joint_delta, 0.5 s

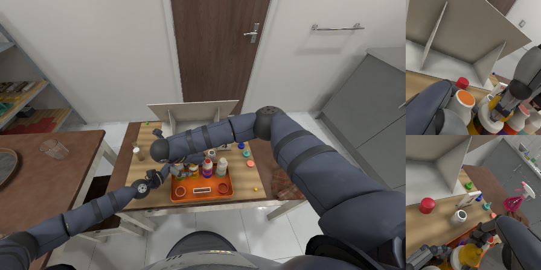R joints 76 1 -104 93 61 -111 156, 441 6 140, 0 0 -100, 48 -88 0, 27, tips 14 24 124, 24 67 125, 5 66 125, -10 43 56, -22 42 51. L joints 21 43 -67 99 97 5 19, 450 24 87, 1 -93 -36, -100 -1 0, 34, tips 15 -14 124, 20 -64 125, 3 -62 125, -13 -56 121, -27 -59 109. Torso joints 744. Base. Camera 126 -6 701, 63 -6 -77, -9 -100 0

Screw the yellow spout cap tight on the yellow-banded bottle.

R577569404654363679254513t500492500i500508500m500509500r500499502l500499502 L506501493501513504492485t501473495i500514495m501510496r500502499l500500501 B500500500
